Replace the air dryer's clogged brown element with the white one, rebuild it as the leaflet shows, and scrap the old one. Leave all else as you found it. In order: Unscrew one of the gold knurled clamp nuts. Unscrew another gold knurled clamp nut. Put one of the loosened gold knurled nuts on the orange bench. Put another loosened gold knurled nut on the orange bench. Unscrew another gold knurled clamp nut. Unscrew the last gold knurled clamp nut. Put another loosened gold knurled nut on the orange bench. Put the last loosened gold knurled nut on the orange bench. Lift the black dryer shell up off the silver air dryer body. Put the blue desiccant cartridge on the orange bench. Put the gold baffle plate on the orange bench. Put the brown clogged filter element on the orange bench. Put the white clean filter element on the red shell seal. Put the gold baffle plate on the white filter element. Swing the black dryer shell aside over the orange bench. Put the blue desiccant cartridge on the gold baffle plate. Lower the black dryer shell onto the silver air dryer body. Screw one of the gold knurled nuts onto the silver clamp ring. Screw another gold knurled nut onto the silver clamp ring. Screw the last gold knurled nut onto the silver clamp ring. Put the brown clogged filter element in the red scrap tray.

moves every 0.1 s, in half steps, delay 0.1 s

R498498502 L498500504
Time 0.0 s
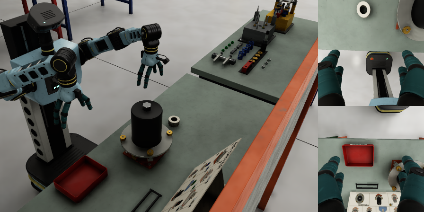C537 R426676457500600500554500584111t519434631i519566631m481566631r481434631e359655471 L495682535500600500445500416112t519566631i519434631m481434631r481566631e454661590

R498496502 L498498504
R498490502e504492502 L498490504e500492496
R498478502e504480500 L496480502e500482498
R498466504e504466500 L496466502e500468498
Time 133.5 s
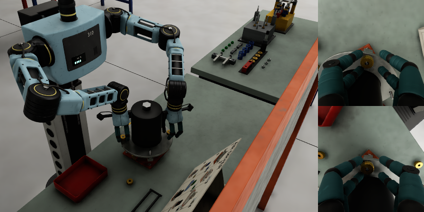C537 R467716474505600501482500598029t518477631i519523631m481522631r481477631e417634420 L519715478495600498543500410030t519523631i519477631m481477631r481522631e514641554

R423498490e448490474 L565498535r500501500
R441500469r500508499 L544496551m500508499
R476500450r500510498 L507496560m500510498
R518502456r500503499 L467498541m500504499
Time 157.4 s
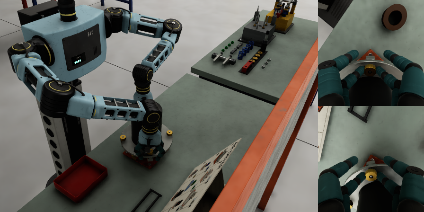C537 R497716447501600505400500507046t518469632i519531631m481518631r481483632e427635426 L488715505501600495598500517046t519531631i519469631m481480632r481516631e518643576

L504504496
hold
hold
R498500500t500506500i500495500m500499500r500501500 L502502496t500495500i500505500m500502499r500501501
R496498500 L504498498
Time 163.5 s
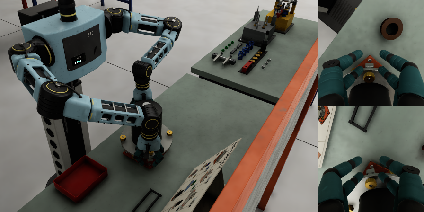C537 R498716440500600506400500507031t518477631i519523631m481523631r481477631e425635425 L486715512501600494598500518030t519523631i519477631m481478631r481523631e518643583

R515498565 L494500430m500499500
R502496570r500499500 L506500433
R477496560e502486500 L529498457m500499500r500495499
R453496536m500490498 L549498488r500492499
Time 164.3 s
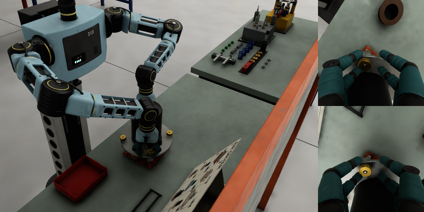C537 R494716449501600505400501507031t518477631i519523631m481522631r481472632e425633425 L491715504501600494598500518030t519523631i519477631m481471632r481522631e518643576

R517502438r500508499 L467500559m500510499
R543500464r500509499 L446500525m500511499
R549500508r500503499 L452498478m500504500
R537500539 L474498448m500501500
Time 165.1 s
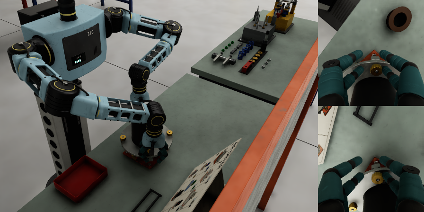C537 R500716445500600505400500507031t518477631i519523631m481531632r481477631e429635428 L484715505502600495598499518030t519523631i519477631m481477631r481530632e517645575

Rm500488499 Lr500490498
Rm500486498 Lr500488498
Rm500484497 L496500498r500487498
Rm500482497 Lr500486497
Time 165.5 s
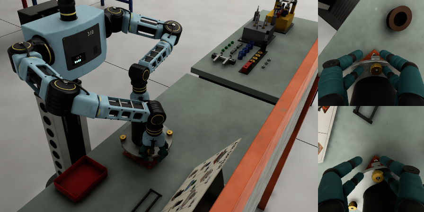C537 R501716446500600505400500507031t518477631i519523631m481532632r481477631e429635429 L484715505501600495598499518030t519523631i519477631m481477631r481530632e517645575

R503498514m500481496 L499498488r500484497
R503498532m500479496 L501498468r500483496
R488498543m500478495 L517498464r500482496
R461498537m500477494 L540500477r500482495e503488494
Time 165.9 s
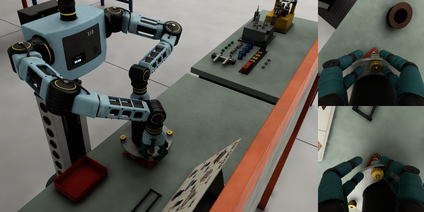C537 R500716448500600505400500507031t518477631i519523631m481530632r481477631e430635429 L485715502502600495598499518030t519523631i519477631m481477631r481528632e517645574

R447496510m500480494 L549500506r500485496e506484524
R452496482 L535498533r500496499e506486544
R468496452m500507502 L511498557r500507502
R480496433m500513504 L494500573r500510503
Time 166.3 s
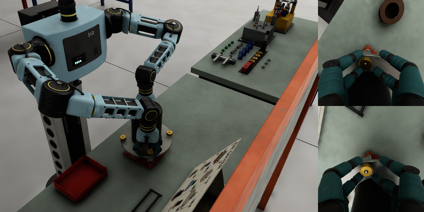C537 R494716450501600505400501507031t518477631i519523631m481509627r481474631e426634425 L491715503501600494598500518030t519523631i519477631m481474632r481512628e518643575

R500498432m500513504r500506499 L476502570r500509503
R532500451m500508502r500510499 L451502544m500511498r500506501
R549500490m500504501 L444500503
R545500530r500502500e545506536 L463500463m500502500
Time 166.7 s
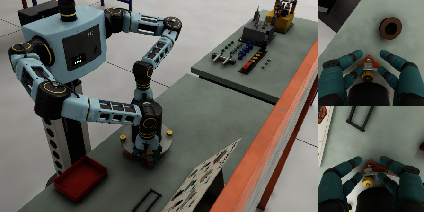C537 R496716440500600506400500507031t518477631i519523631m481521631r481477631e423635424 L487715512501600494598500518030t519523631i519477631m481477631r481522631e518643583

R527498558e535496529 L487500439
R512498569r500499500 L502498432m500499500
R492498567 L521496444
R464498547m500492499 L546498468r500492499
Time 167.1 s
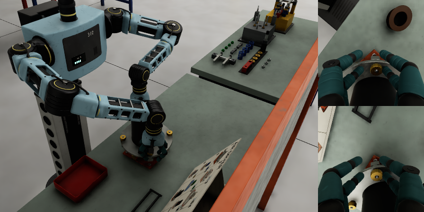C537 R500716448500600505400500507031t518477631i519523631m481530632r481478631e429635428 L485715504501600495598499518030t519523631i519477631m481478631r481530632e517644575

R449498514m500492499 L550498502r500491499
R454498480m500497499 L535496531r500497500
R470496452m500499500 L509496555
R482496431m500501500 L494498573r500501500
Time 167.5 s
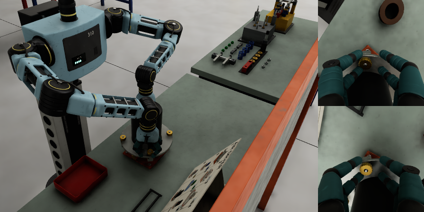C537 R494716450501600505400501507031t518477631i519523631m481522631r481475632e426633426 L491715503501600495598500518030t519523631i519477631m481473632r481522631e518644575

R502498430 L478500570m500508499
R534498449r500510498 L453500542m500511499
R551498486r500506499 L446498500m500506499e502502476
R544500526r500502500 L463498461m500501500
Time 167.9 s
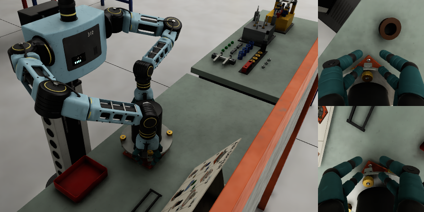C537 R496715440500600506400500507031t518477631i519523631m481523631r481476631e424634424 L487714512501600494598500518030t519523631i519477631m481477631r481523631e517644584

R527502556 L487500437
R512502569r500499500 L502500430
R492498567 L519500442
R464498549m500490499 L541500466r500493499
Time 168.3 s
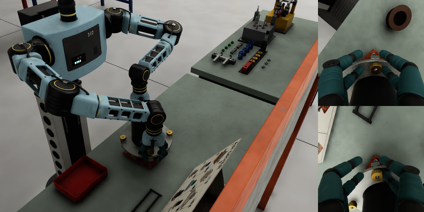C537 R500716447500600505400500507031t518477631i519523631m481532632r481477631e429635428 L485715503502600495598499518030t519523631i519477631m481478631r481530632e517644574

R449498516m500490498 L550500500r500492499
R454498482m500497499 L535498531r500497500
R472498452 L509498555r500499500
R484500433 L492498573r500501500
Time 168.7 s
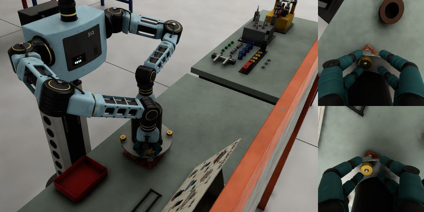C537 R495716450501600505400501507031t518477631i519523631m481522631r481475631e426633426 L491715503501600494598500518030t519523631i519477631m481474632r481522631e517644575

R502500432m500501500r500505499 L476498568
R532500451r500508499 L453498542m500510498
R547498488 L446498500
R543498529r500501500 L463500461m500502500e501504442
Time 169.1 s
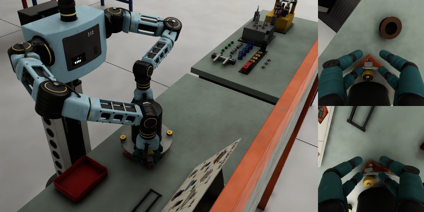C537 R496716441500600506400500507031t518477631i519523631m481523631r481477631e424634424 L487714512501600494598500518030t519523631i519477631m481477631r481523631e517644583

R527500558 L487498437
R512500569e528496524 L502498430m500499500
R492500567e515492511 L519498442
R466500547m500490499e491484491 L542500470r500491499
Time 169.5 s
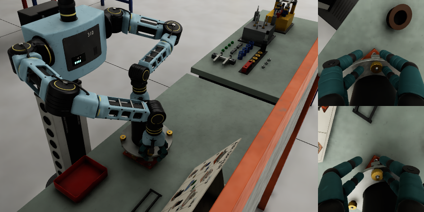C537 R500716448500600505400500507031t518477631i519523631m481532632r481477631e429635428 L485714503502600495598499518030t519523631i519477631m481477631r481531632e517644574

R451500516m500490499e470484474 L550502504r500492499
R454500482m500497500 L535500531r500497500
R470498452 L512500553
R480498429m500501500 L496500571r500501500
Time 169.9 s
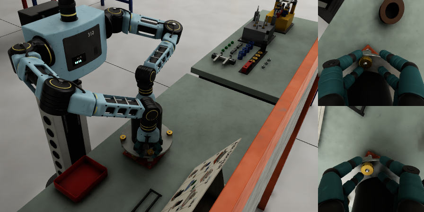C537 R495716450501600505400501507031t518477631i519523631m481522631r481476631e427633426 L491714503501600494598500518030t519523631i519477631m481475631r481522631e518644575

R500500430 L478502568m500506499
R532500449m500501500r500508499 L453502542m500510499
R549498488 L446502502m500507499
R545498528r500502500 L463502463m500502500
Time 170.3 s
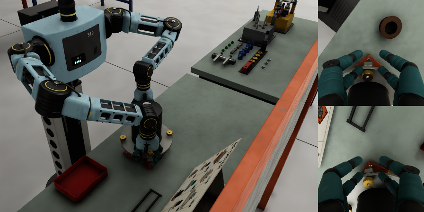C537 R496716440501600506400500507031t518477631i519523631m481523631r481476631e424634424 L487715511501600494598500518030t519523631i519477631m481476631r481523631e517644583

R527498558 L487502439
R514498569 L500500432m500499500
R492498567r500499500 L517498442
R464498549m500490499 L542498470r500492499
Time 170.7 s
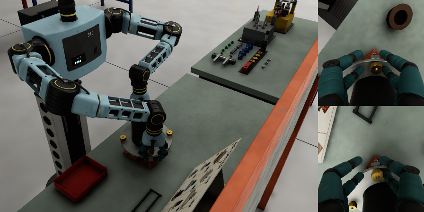C537 R501716448500600505400500507031t518477631i519523631m481532632r481477631e430635429 L485715503501600495598499518030t519523631i519477631m481477631r481530632e517645574

R449498514m500489498 L551498506r500492499e504486524
R452498480m500496499 L537498535r500497499
R477498466m500499500 L507498542r500499500
R505500469m500501500 L482500530r500501500
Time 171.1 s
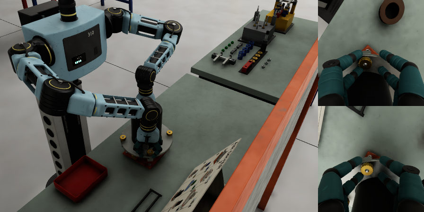C537 R495716450501600505400501507031t518477631i519523631m481522631r481475632e426633426 L491715503501600494598500518030t519523631i519477631m481473632r481522631e517644575

R519500482500496502500r500505499 L473500516500494500500m500507499
R520500494500488502500m500501500 L478500504500482500500m500508499
R512498499500482500500r500504499 L484498499500472500500m500507499
R506500500500478500500r500501500 L488498499500466500500m500503500
